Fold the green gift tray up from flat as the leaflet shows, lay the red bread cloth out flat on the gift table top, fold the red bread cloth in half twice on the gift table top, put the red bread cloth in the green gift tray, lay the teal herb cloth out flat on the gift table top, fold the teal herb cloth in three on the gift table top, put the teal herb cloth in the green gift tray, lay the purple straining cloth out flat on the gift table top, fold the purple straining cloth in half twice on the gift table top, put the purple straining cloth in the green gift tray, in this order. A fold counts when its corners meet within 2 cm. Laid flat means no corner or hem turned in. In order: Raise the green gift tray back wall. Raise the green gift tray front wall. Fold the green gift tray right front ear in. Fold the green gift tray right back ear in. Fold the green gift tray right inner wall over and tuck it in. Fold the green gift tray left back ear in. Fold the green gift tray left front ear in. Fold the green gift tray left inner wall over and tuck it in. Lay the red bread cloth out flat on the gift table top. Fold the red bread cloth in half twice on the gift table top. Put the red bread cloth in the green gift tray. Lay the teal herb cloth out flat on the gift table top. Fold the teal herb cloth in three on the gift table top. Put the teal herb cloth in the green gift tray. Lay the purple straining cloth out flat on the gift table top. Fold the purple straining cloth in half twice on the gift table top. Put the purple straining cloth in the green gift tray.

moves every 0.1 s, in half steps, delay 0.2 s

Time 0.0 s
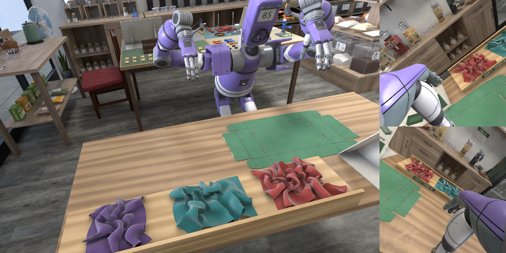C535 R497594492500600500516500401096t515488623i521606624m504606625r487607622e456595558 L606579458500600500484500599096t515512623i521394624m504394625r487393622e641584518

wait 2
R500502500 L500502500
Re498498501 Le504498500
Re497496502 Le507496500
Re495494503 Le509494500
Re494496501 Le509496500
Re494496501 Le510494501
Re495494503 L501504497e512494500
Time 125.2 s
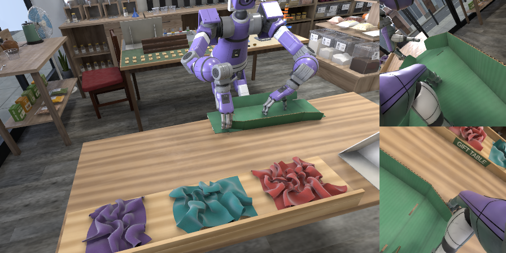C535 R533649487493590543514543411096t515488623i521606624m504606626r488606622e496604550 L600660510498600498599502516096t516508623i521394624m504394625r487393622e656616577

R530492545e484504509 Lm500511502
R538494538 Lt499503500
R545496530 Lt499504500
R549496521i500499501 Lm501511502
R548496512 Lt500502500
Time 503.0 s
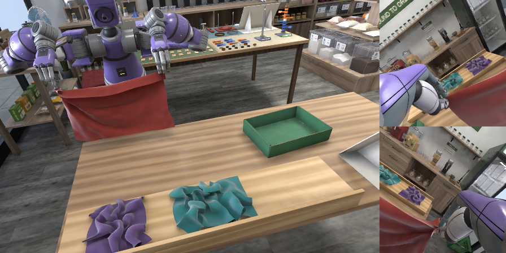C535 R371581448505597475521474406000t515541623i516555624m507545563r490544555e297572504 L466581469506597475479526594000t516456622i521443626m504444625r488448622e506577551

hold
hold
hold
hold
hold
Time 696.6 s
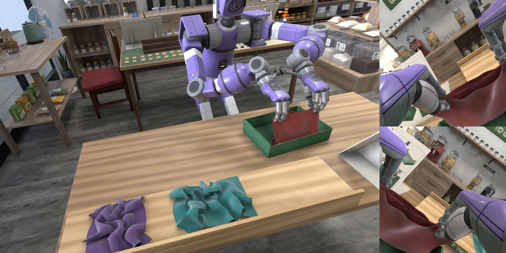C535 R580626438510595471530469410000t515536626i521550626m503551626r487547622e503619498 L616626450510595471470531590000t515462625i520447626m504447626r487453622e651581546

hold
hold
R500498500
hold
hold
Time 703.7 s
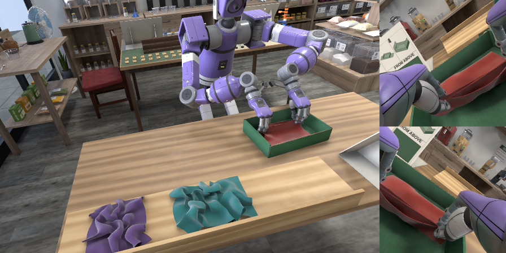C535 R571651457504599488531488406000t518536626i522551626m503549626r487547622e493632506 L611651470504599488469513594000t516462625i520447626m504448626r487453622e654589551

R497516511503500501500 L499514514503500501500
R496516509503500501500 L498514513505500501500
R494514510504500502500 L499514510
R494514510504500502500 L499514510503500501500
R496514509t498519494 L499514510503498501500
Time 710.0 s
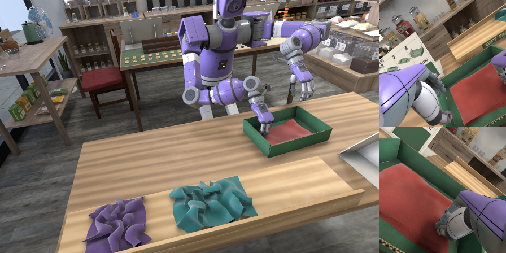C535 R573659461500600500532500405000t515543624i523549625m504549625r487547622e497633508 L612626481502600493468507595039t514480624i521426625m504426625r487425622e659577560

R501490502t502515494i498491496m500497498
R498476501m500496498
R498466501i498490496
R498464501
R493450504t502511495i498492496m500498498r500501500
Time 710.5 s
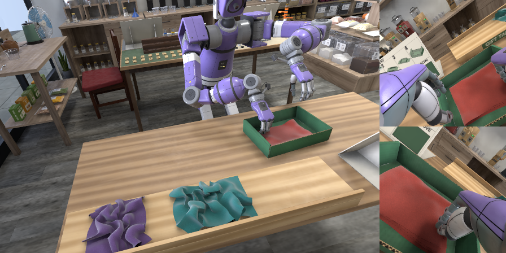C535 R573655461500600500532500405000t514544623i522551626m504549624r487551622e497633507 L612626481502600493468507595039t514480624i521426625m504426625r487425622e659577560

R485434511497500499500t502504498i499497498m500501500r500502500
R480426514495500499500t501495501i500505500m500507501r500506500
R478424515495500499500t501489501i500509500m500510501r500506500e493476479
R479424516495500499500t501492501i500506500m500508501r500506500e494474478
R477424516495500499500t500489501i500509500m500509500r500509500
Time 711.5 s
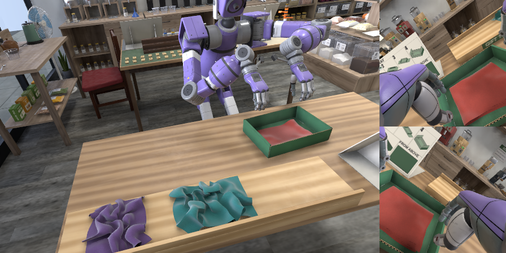C535 R566626467502600493532493405029t515525624i521569625m504569625r488567621e496624500 L612626481502600493468507595039t514480624i521426625m504426625r487425622e659577560

Rt500501500i500499500m500499500r500499500 Lr500501500
R500496491496498498500t500501500i500499500m500500499r499500500 L505494493495504499500
R498486476487492494500m500499500r500499500 L513486483486508496500t501500500i500501500m500501500
R495482466482488492500 L519480477482510497500
R492480466481488490500i500499500 L519480477479512496500t500499500r500501500
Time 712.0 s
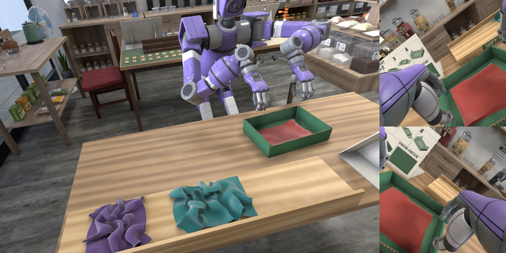C535 R566625465503600491533490406038t515520624i521573625m504573625r487574622e496624500 L613625480503599490470510595039t514480624i521426625m504426625r487426622e660577560

R494480465481488490500 L520480475479512496500t500499500
R495480466481488490500m500499500 L520480475479512496500m500501500
R494480465479490491500t500501500r500499500 L520480475479512496500t500497500i500501500
R492480466479490491500 L521482476478512494500t500499500
R495486475485490495500 L516488484484508496500e504500516
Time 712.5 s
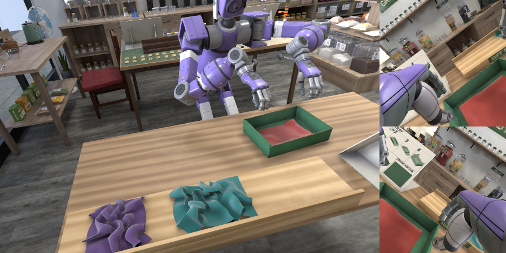C535 R565620455513596474542471414037t515520624i521573625m504573625r488574621e488623500 L618619473505596472481529594037t515479624i521427625m504427625r487427622e662578565

R498494488
R499498498499500498500
L500502500
R500500500
B500499500
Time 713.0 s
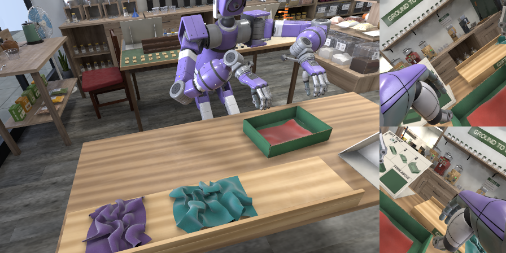C535 R564617451518593467544463418036t515521624i521573625m504572625r488573621e483623502 L621617470506593463486537592036t515478624i521428625m504428625r487427622e663579569

B501495499
B503489497
B504483495
B505478494
B507474493
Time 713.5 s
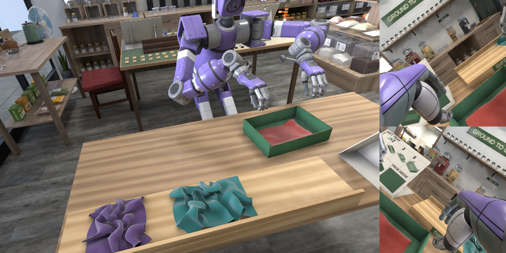C535 R562617450517593467544463418036t515521624i521573625m504572625r488573621e481623501 L619617469505593463486537592036t515478624i521428625m504428625r487427622e661579567

B508470492
B508468491
B508466490
B509464490
B509463490
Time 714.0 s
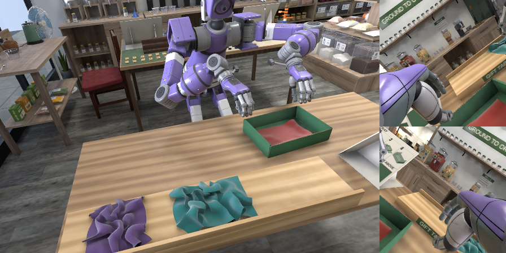C535 R545617441517593467542463417036t515521624i521573625m504572625r488573621e465623494 L602617458504593463489537592036t515478624i521428625m504428625r487427622e648579556

B509463490
B509464490
B508466491
B507469491
B507472492
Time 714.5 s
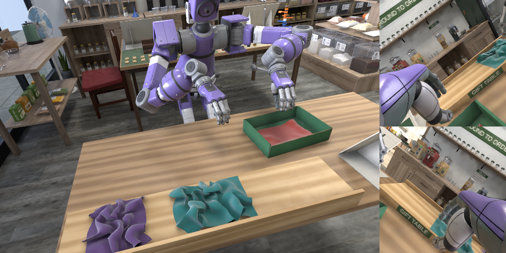C535 R519617429515593466538463415036t515521624i521573625m504572625r488573621e444623487 L578617444503593463493537592036t515478624i521428625m504428625r487427622e629578541

B506477493
B505482495
B503487497
B502491498
hold
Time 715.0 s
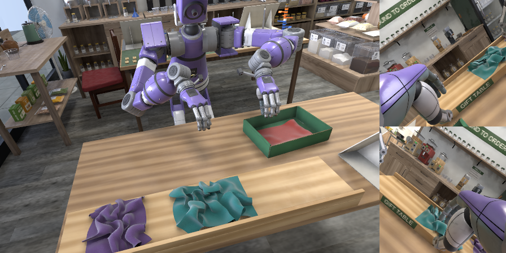C535 R504617422515593466536463414036t515521624i521573625m504572625r488573621e429623482 L563617436502593463495537593036t515478624i521428625m504428625r487427622e615578531

hold
hold
hold
hold
hold
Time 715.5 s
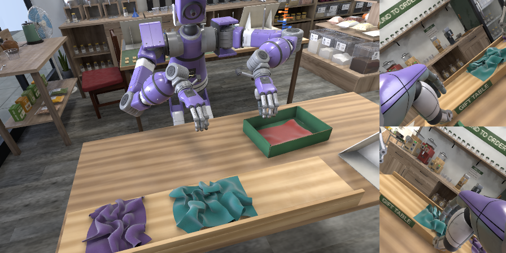C535 R502617422514593465536463414036t515521624i521573625m504572625r488573621e427623481 L561617435502593463495537593036t515478624i521428625m504428625r487427622e613578530

hold
R502502496500502500500m500501500r500501500 L502500499500502500500
R519514477500508500500 L506502490500510500500
R538528458500516500500t500499500i500501500 L510506481498518501500
R548536447500520500500 L512508477498522501500
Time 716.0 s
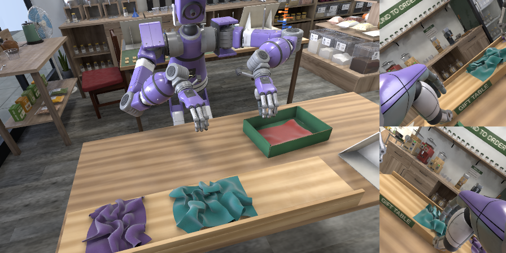C535 R503617421514593465535463414036t515521624i521573625m504572625r488573621e427623481 L561617435501593463497537593036t515478624i521428625m504428625r487427622e613578530

R550536446498522501500m500501500r500501500 L513508479498524501500
R547534445498522501500 L512504477498524501500
R547536445500522500500t500499500i500501500m500501500r500501500 L512504477498524501500
R548536447500522500500 L512506477498524501500
R546536451497520499500 L512508477498522501500
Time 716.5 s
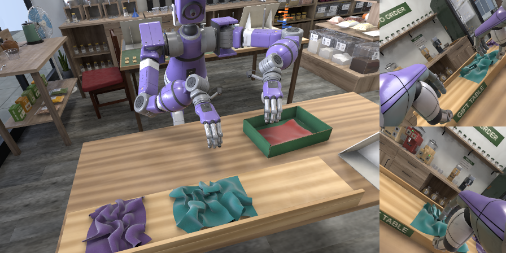C535 R515627407507593464518463409038t515520624i521573625m504574625r488574621e444624478 L564619429493592462516538591036t515478624i521428625m504428625r487427622e614578531

R536540463497520499500 L510506478498522501500
R528548477497520499500e546494504 L509504476497524502500e491476484
R521548484497518499500 L512504477497524502500
R519546485500518500500 L514504476497522499500
R522548485500520500500 L512508477497522499500
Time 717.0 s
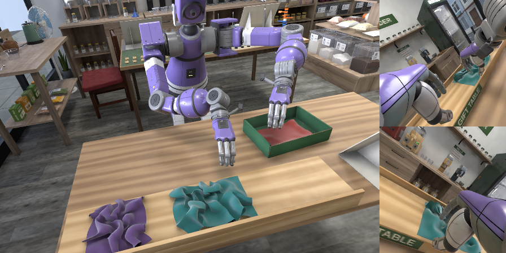C535 R524637398501593463502463407040t515520624i521574625m504574625r488575621e461621478 L566621423485592463533540585036t515478624i521428625m504428625r487427622e612574528

R523544487498518501500e548484503 L512508477498524501500
R514536492e525486500 L510506478498524501500
R502522496500504500500e505492497 L509506479498522501500
R499518498e496496498 L504504486498514501500
R499518498e495498496
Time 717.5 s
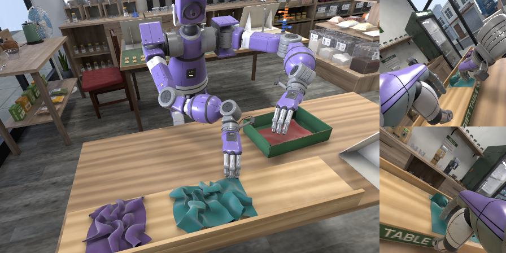C535 R529649394495593463489462408040t515520624i521574625m504574625r488575621e472619479 L569622416476591466551542575036t515478624i521428625m504428625r487427622e609583523

R500516500e496498498
R499516503i500499500e496500500
R499510505493500500500e490506503
R498508508487500501500t500501500m500499500r500498500
R497508511483500503500t500505500i500497500m500497500r500494500
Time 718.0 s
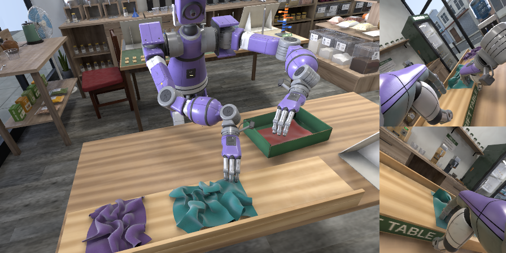C535 R529653394495592462488462408040t515520624i521574625m504575625r488575621e471618478 L570622415474591466554542572036t515478624i521428625m504428625r487427622e608586520

R496508514483500503500t500502500i500499500m500497500r500498500
R495508512483500503500t500503500i500498500m500498500r500496500
R495508512483500503500t500499500i500499500m500497500r500502500
R495506512485500502500r500501500
R495506512487500501500t500499500i500498500m500497499
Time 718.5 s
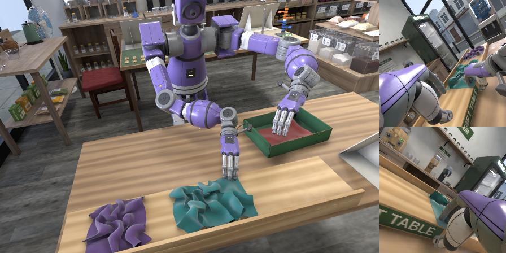C535 R528654396493586450489449415036t515523624i521572625m504574626r488571622e468622480 L570622415474591466554542572036t515478624i521428625m504428625r487427622e607586520

R497506511487500501500t500504499i500497499m500498499r500495500
R498504513486500503500t500501500i500498500m500497499r500499500
R497504511486500503500t500504500i500497500m500498500r500495500
R499504510487500501500t500499500i500499500r500502500
R499504505t500499500
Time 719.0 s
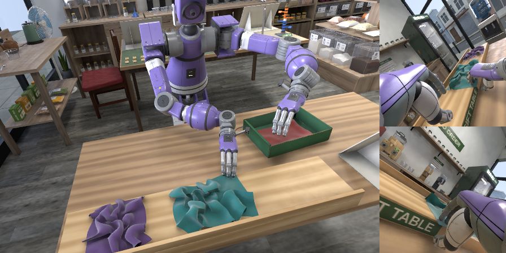C535 R527655399492577437491437423032t515524624i521571625m504571625r488569622e465626482 L570622415474591466554542572036t515478624i521428625m504428625r487427622e607585520

R499502503
hold
Rm500499500
hold
R499500498t500503500i500496500m500496500r500497500
R497498495498500501500i500497500m500498500r500495500
R495496491497500502500t500500501i500499500r500499500
R494494490t500503501i500496500m500496500r500497500
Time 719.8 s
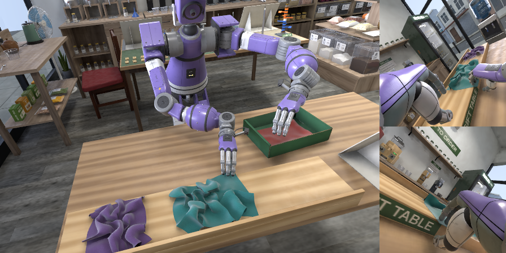C535 R527655400492574434490433426033t515523624i521571625m504571626r488571622e465628483 L570622415474591466554542572036t515478624i521428625m504428625r487427622e608585520

R494494490497500499500t500503499i500497499m500498499r500496500
R495494491496500500500t500502500i500499500m500499500r500499500
R496494493t500505500i500495500m500495500r500495500
R498492497t500503500i500497500m500496500
R499492498502500499500t500505500i500495500m500495500r500495500
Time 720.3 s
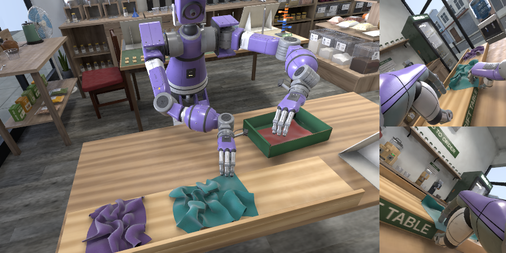C535 R525654398491572432491431428024t515528624i521566625m504567625r488565622e464627483 L570622415474591466554542572036t515478624i521428625m504428625r487427622e607585520

R500492500t500505500i500495500m500495500r500495500
R500494500m500495500r500495500
R498494501502500499500t500505500i500495500m500495500r500495500
R498494501t500505500i500495500m500495500r500495500
Rt500505500i500495500m500495500r500495500
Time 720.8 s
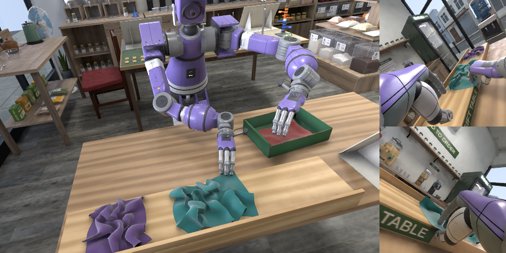C535 R525652397491573432491431428012t515533625i521560625m504560625r488559622e464626482 L570622415474591466554542572036t515478624i521428625m504428625r487427622e607585520

Rt500505500i500495500m500495500r500494500
Rt500505500i500494500m500495500r500494500
Rt500506500i500494500m500495500r500495500
Rt500507499i500493498m500494499
Ri500495499m500498499
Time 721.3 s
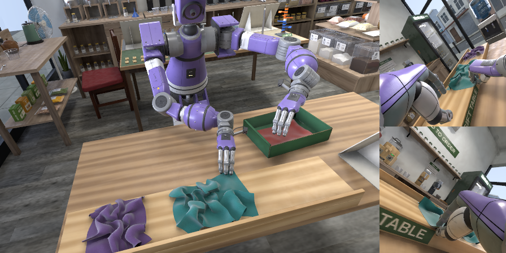C535 R525651397491573432491432428000t515540625i521554626m504552626r487550622e463626482 L570622415474591466554542572036t515478624i521428625m504428625r487427622e607585520

Rt501512496i499492497m500496498
R499496505t502519493i498489496m501494497
R496488514503496501500t502522491i498486494m501493496
R495482519504496500500t502521492
R494480522504496500500e475498493
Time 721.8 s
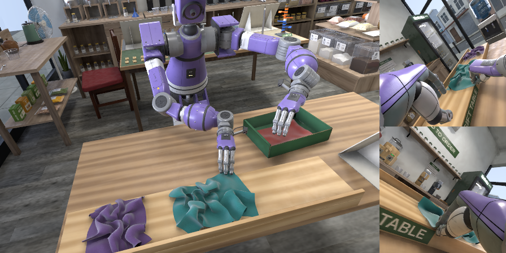C535 R525651397491573432491432428000t515540626i522552626m504551626r487547622e463627482 L570622415474591466554542572036t515478624i521428625m504428625r487427622e607585520

R493480527504492500500
R485478538504488500500i497487495
R478478547503488501500
R478478550503488501500
R484484537502490499500
